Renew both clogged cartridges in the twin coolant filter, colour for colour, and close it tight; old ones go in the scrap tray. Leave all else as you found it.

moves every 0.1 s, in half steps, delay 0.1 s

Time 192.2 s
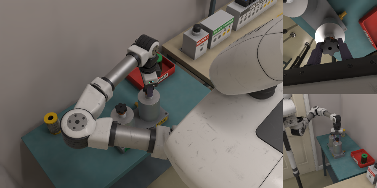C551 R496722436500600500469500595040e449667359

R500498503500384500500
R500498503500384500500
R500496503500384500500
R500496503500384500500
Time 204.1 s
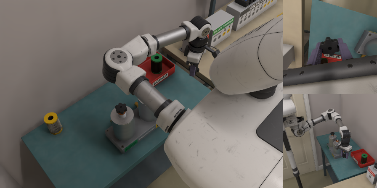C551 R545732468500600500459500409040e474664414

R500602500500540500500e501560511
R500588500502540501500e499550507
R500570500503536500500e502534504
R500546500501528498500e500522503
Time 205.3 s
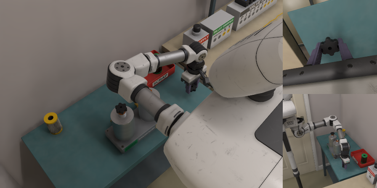C551 R545760468500600500425500434040e474680417

R500528500
R500532500
R500526500
R500518500
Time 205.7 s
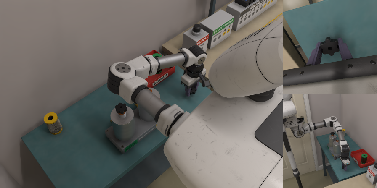C551 R545766468500600500425500434040e475683417

R500510500
R500510500
R500510500
R500510500
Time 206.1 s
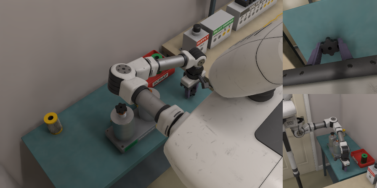C551 R545768468500600500425500434040e475684418

R500506500
hold
hold
R500500500500500500518
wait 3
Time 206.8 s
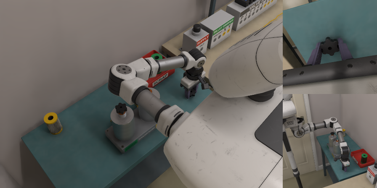C551 R545770468500600500425500434040e475685418

hold
hold
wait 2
R500492500
R500482500
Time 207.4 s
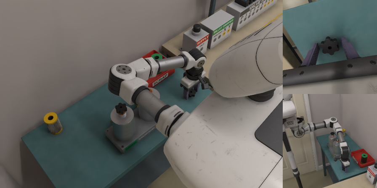C551 R545770468500600500425500434058e475685418

R501464498
R501448498500502500500
R500428500500510500500
R499414502500520500500
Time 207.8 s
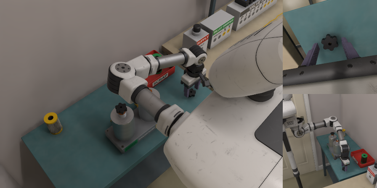C551 R545763468501600500425501434058e474681417

R500406500500530500500
R501404498500536500500
R500402500500538500500
R497402500500540500500
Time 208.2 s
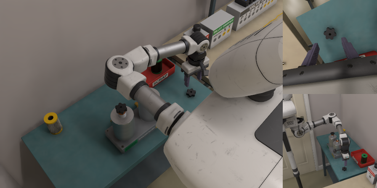C551 R545745468501600501414501449058e473672415

R491402495499540502500
R482406487499540502500
R467416477498540499500
R450428469498540499500
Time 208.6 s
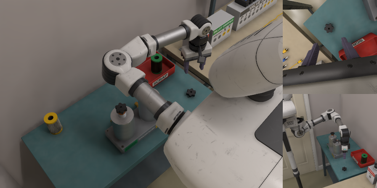C551 R544725467500600500403500475058e473663411

R435446459500538500500
R426464454500538500500
R420482449499540502500
R419492448499540502500
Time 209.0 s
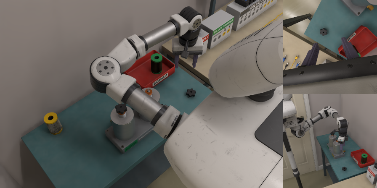C551 R532713459501600500400501502058e464660399

R417498447499540502500
R417498447498540499500
R417498447500540500500
R417500447500540500500
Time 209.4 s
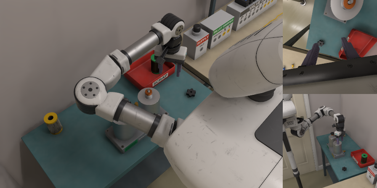C551 R515712448500600500405500530058e455664381

R417508449499540502500
R425520453497540500500e481516419
R452544470499540502500e489504441
R480562486500538500500e495512472
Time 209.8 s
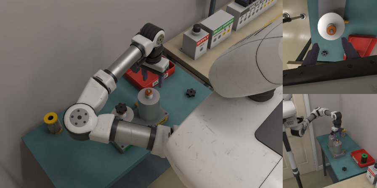C551 R499713438501600500417501556058e450669363

R497564497500534500500
R499546502500526500500
R500530500500514500500
R501520498
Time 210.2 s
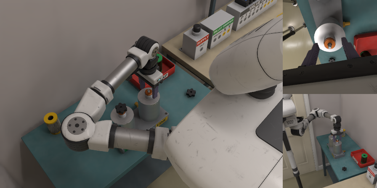C551 R497725436500600500432501574058e449673359

R500516500
R500514500
R500508500
hold
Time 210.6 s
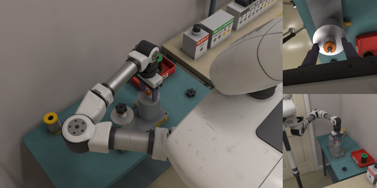C551 R497728436501600500434501575058e448675359

hold
R500500500500500500460
R499500502500500500460
R499500502500500500460
R499500502500500500460
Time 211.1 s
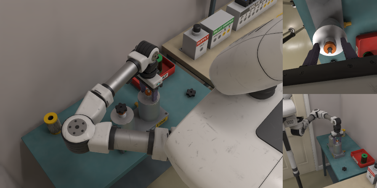C551 R497729436501600500434501575054e448675359

R500500500500500500460
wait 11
R500496500
R500492500
R498488499
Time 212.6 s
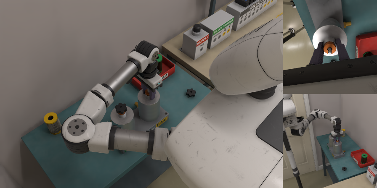C551 R497729436501600500434501575032e448675359

R498484499
R500484500
R500484500
R500486500
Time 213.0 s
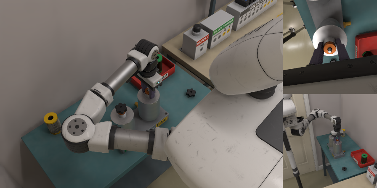C551 R496727436501600499434501575032e449674359

R500486500
R500486500
R500482500
R500482500
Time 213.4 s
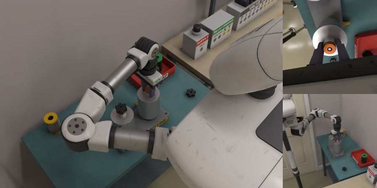C551 R496725436501600500434501575032e449673359

R500482500
R500484500
R500484500
R500486500
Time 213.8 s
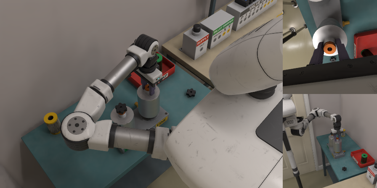C551 R496722436501600500434501575032e449672359

R500484500
R500484500
R498482499
R498474499
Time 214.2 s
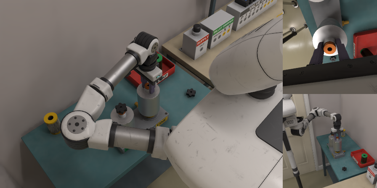C551 R496719436501600500434501575032e449670359

R500462500
R500448500500500503500
R500440500
R500434500
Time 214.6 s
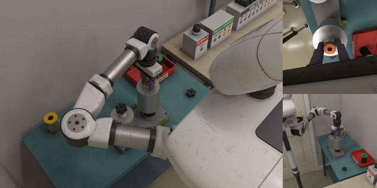C551 R496712436500600499434501575032e450667359

R500432500e513440490
R502432501e516436490
R500432500500500500500e515448494
R502434501
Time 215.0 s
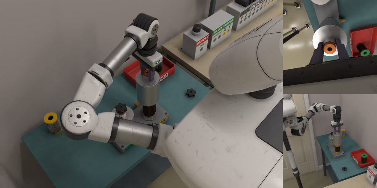C551 R496699436500600499434500575032e452656359

R500436500
R502442501
R500450500
R500466500
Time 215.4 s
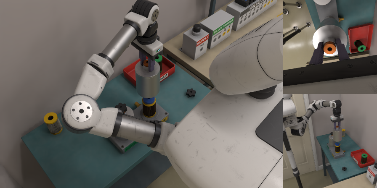C551 R496687436500600499434501575032e454650359

R501478498
R500488500
hold
hold
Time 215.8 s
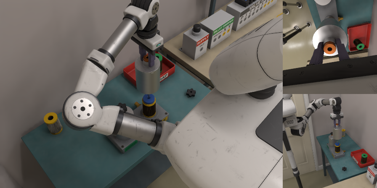C551 R496682436500600499434500575032e455648359

hold
R505498504
R508498509
R515496520
R523496529
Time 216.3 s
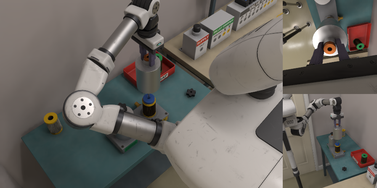C551 R497682437500600499434500575032e455648360

R531496541
R537496552
R544496560
R548498564
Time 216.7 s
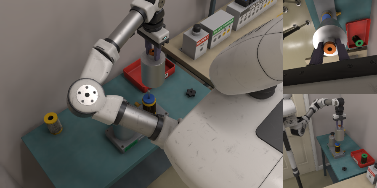C551 R502682445500600499434501575032e458645370

R550504565
R547512565
R544528560
R536544551
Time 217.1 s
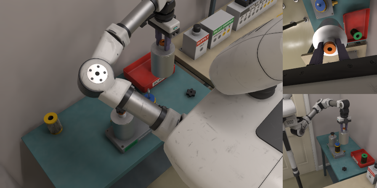C551 R511683457500600499434501575032e463643385

R526562535
R515572523
R508580509
R503580503
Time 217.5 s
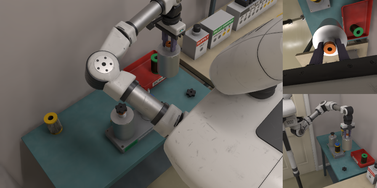C551 R517694466500600499434500575032e465648393

R500580497
R500578497
R500578497
R500578500
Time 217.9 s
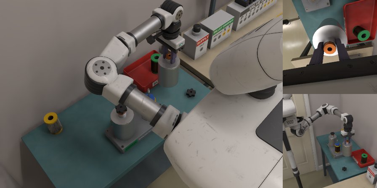C551 R518713467500600500434500575032e463655395

R501574498
R501568498
R501554498
R500542500
